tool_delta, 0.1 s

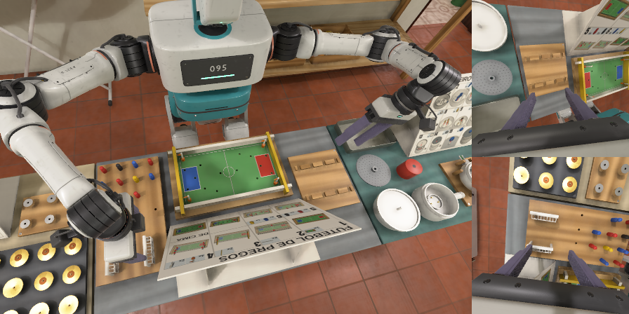R -193 664 102, 0 100 1, -23 -1 97, 93. L 401 608 385, -33 94 -8, -92 -34 -22, 76. Base. Camera 747, 7 89 46, 100 -8 0

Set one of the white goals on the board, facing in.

R497471521501500500500 L500500500500500500500
